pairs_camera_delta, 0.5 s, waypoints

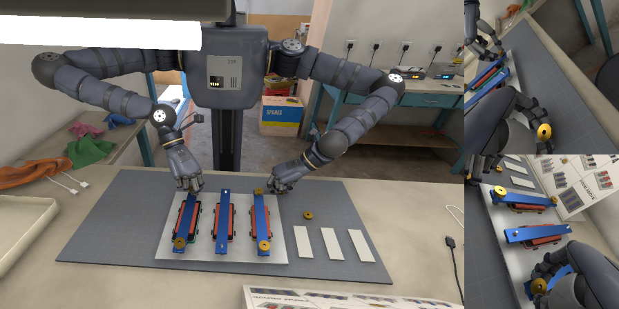R -118 99 652, -2 80 60, 61 48 -63, 14, tips 8 32 123, 25 59 125, 6 62 125, -10 40 60, -20 39 55. L 159 114 707, -3 80 60, 100 5 -2, 18, tips 14 -28 124, 24 -61 126, 6 -62 125, -10 -42 56, -22 -42 51. Base. Camera 533, 2 -80 -60

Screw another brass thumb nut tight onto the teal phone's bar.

R: position x=-2 y=+1 z=-3 rotation rx=-0.7 ry=+18.4 rz=+13.6 grip=-14 thumb thumb_x=+16 thumb_y=+37 thumb_z=-18 index index_x=-5 index_y=-18 index_z=-8 middle middle_x=-1 middle_y=-19 middle_z=-9 ring ring_x=+0 ring_y=+1 ring_z=-2 little little_x=+0 little_y=+1 little_z=-2 | L: position x=-1 y=+0 z=+0 rotation rx=+0.0 ry=+0.0 rz=+0.0 grip=-15 thumb thumb_x=+2 thumb_y=-16 thumb_z=-4 index index_x=-2 index_y=+9 index_z=-3 middle middle_x=+0 middle_y=+7 middle_z=-3 ring ring_x=+0 ring_y=+1 ring_z=+1 little little_x=+0 little_y=+0 little_z=+0 | base forward=+0 left=+0 turn_left=+0.0
